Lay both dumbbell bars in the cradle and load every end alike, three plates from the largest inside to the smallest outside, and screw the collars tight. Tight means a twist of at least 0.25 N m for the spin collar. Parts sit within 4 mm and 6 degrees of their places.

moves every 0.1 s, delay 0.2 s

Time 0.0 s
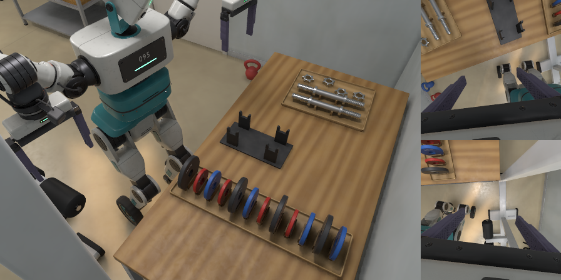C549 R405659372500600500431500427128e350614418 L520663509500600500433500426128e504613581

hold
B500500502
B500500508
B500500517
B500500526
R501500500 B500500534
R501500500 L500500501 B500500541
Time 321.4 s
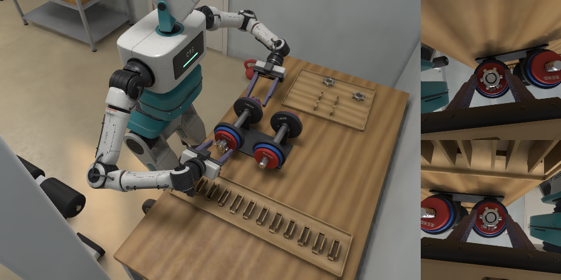C549 R504725437547543577415500552070e404722405 L540726496453543423586502449070e539704613

R501500500491500484500 L499500500510500515500
R501500500491500485500 L500500501510500515500
R500500500491500485500 L500500501509500515500
R500500500491500485500 L500500500509499515500
R500500499491500485500 L499499500509499515500
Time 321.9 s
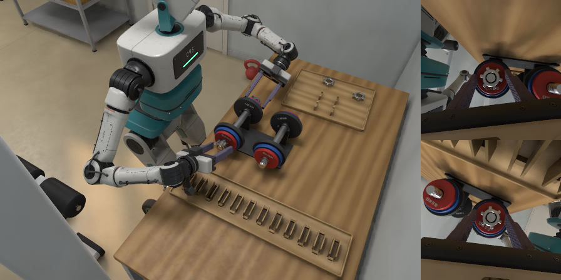C549 R505725437560540570420535549070e398727413 L540726496440540431580537452070e543706606

R501500499491500485500 L499499501509500515500
R501501500491500485500 L499500500509500516500
R500500500491499485500 L500500500509500516500
R501500500491500485500 L499499501509500515500
R501500500491500485500 L499499500509500515500
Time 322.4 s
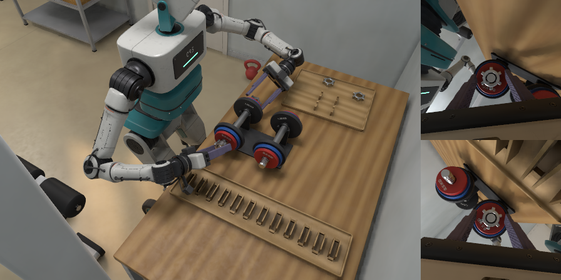C549 R505726437571532563435565540070e394733424 L540725496429532437564567462070e546708600

R500499500491500485500 L500500500509500514500
R500499500493500488500 L500500500507500511500
R500500500495500492500 L500499500505500508500
L500500500503500505500
R500500500499500499500
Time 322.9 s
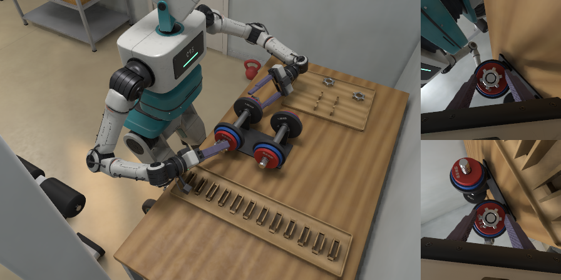C549 R505726437578523559454585528070e393737434 L540725497422523441545586474070e547709596

hold
R500500500500500500460 L500500500500500499460
R500500500501500500460 L500500500500500499460
R500500500501500500460 L500500500500500500460
hold
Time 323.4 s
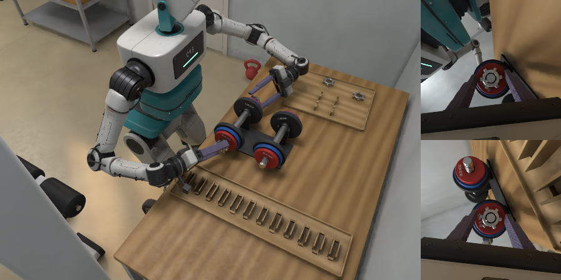C549 R505726437578522558456586526070e393737434 L540725497422522442543587476070e547709595

L500500500500500500460
L500500500500500500490
L500500500500500500490
R500500500500500500460 L500500500500500500490
R500500500500500501490
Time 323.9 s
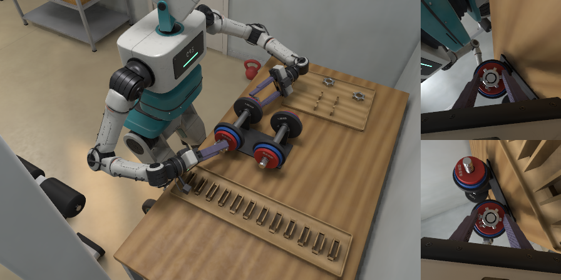C549 R505726437578521558457586527055e393737434 L540725497422522442542587476055e547709595

R500500500502500503490 L500500500498500497500
R500500500504500507490 L500500500495500493500
R500500500506500511500 L500501500493500489500
R500500501508500514500 L501501499491500486500
R500500501509500515500e505492479 L501501499491500485500
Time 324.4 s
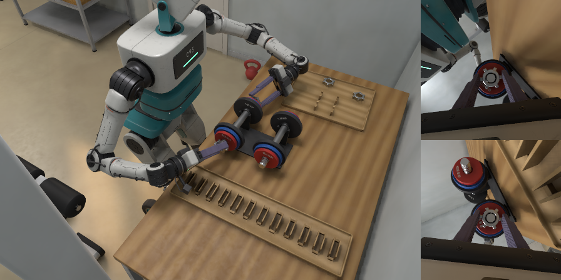C549 R505726437577524560450581531055e393736430 L540725496424525441549583472055e547709597

R500500501509500515500e507492480 L501501499491500485500
R500500500509500515500 L500501499491500485500
R500500500509500516500 L500501499490500484500
R500500500509500516500 L500501499490500484500
R500500500509500515500 L500501499491500485500
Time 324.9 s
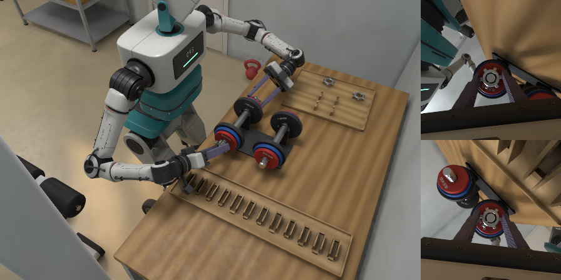C549 R505726437568535565430557543055e396730418 L540725496433535435570559459055e544707603

R500500500509500515500 L500500499491501485500e496494511
R500500500509500515500 L500500499491501485500
R500499500509500515500 L500500499491501485500
R500499500509500515500 L500500499491501485500
R501499501509500515500 L500500499491501485500
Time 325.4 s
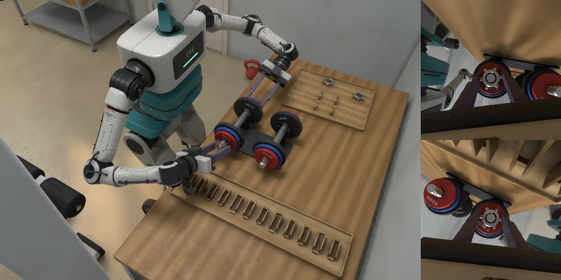C549 R505726437556541572417525551055e401724409 L540725496444542428583527451055e541704610

R501499501509500515500 L500500499491501485500
R500499501509500515500 L500500499491501485500
R500499501509500514500 L500500499491501485500
R500499501509500514500 L500500499491501485500
R500499501509500515500 L500500499491501485500
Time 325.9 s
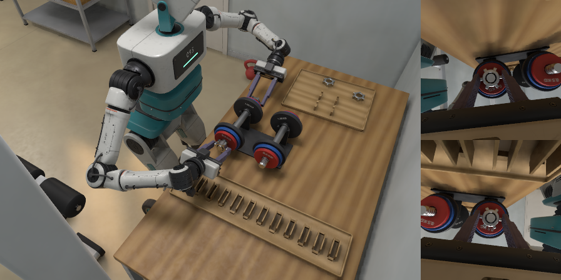C549 R504726438543543579415490552055e407720402 L540725496457543421586493449055e536702617

R500499501510500515500 L500500499491501485500
R500499501510500515500 L500499499491501485500
R500499501509500515500 L500500499491501485500
R501499501509500515500 L500500499491501484500
R501499501509500515500 L500500499491501484500
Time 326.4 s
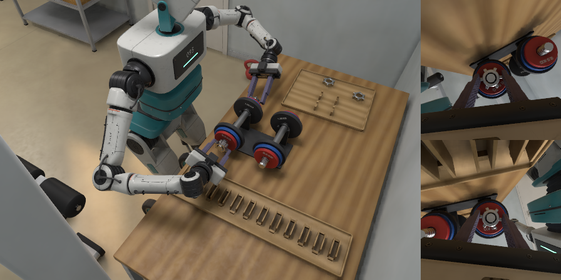C549 R504725438531539587423457547055e414718399 L541725496469539413579460454055e531700623

R501499501509501515500 L500500500491501485500
R501499501509501515500 L500500499491501485500
R501498501510501515500 L500499499491501485500
R501499501510501515500 L500499499491501485500
R501499501509501514500 L500499499491501485500
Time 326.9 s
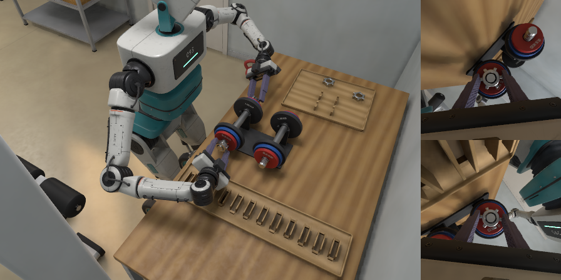C549 R504725438521530593441428537055e421718398 L541725495480530407562430464055e525701627

R501499501507501511500e505497498 L499499499493501488500
R501499500505501508500e503495496 L499500500495501491500
R502499500503501504500e501497498 L499500500
hold
hold
